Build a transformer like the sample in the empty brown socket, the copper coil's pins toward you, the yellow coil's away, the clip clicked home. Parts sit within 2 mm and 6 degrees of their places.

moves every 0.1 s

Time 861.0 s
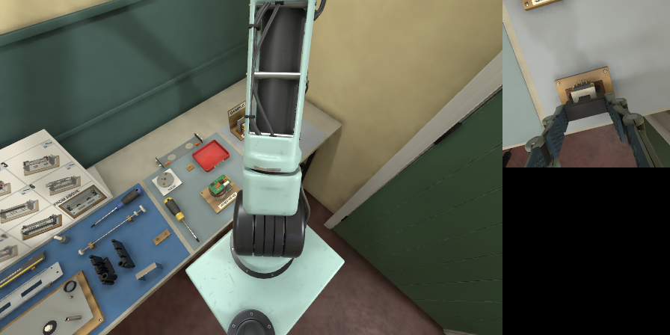C559 R528666382503600498573499569054e509519335

hold
R500501500
R500501500
R500501500
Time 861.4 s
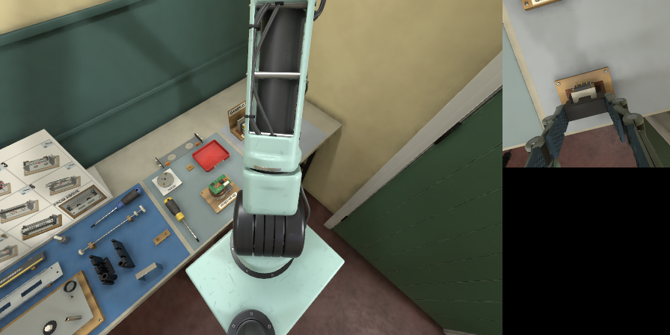C559 R528667382503600498573499569054e509519335

R500502500
R500503500
R499503500
R499502500
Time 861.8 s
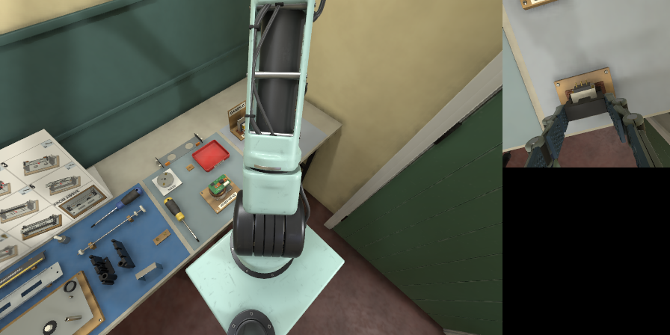C559 R528668382503600498573499569054e509520336

R500502500
R500503500
R500503500
R500503500
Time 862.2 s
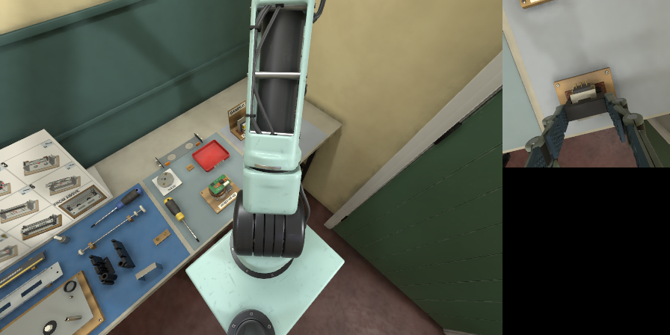C559 R528669382503600498573499569054e509521337

R500503500
R500503500
R500503500
R500503500
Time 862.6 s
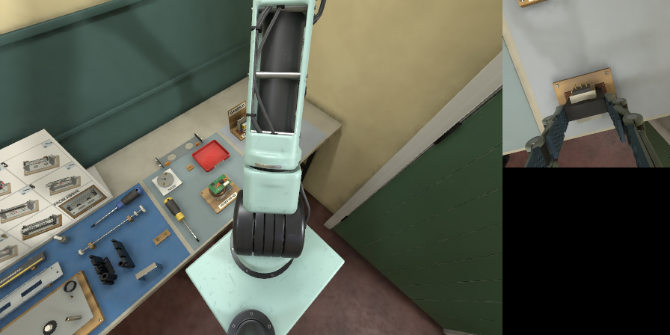C559 R528671382503600498573499569054e510522338

R500502500
R500500500
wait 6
R501500499
hold
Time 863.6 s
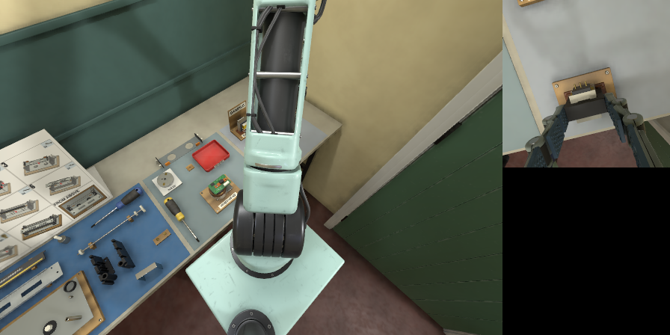C559 R528671382503600498573499569054e510522338

hold
hold
R500500500500500500515
R500500500500500500513
hold
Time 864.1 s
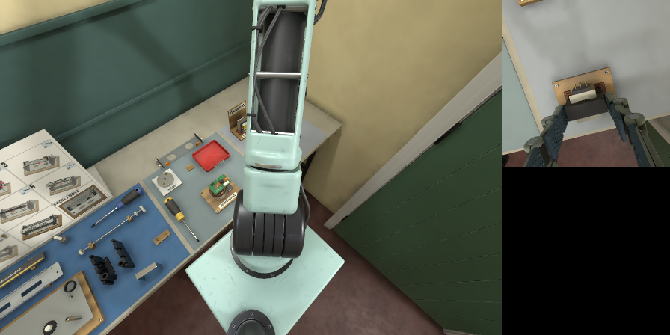C559 R528671381503600498573499569061e510522338

hold
hold
hold
R500488500
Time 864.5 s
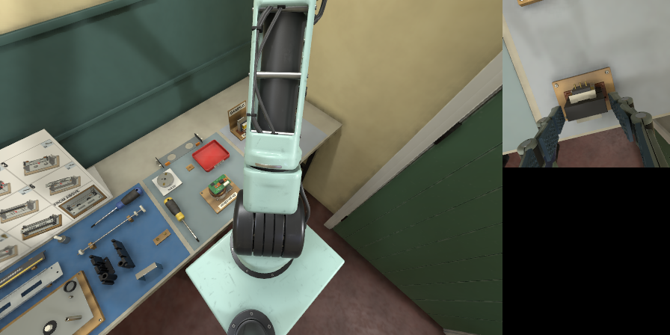C559 R528671381503600498573499569067e510522338

R498475499500501500504
R491467495
R482466492499501500503
R470473486
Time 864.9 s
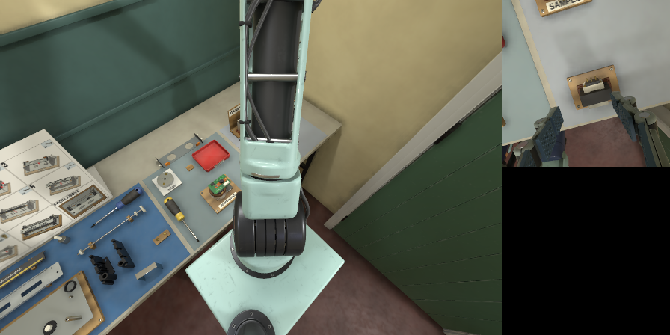C559 R523656379503600498574499568073e506514328

R461481481500501500500
R455489478
R454493478
R456495475499501500500
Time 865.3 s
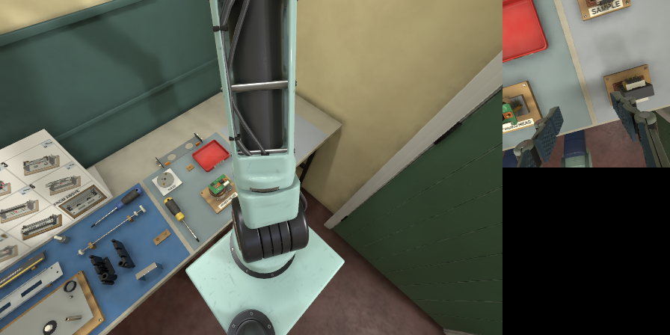C559 R503652369503600499574498567073e498507316

R459496473499501500505
R459498471
R458499470499501501500
R458500470500502501497
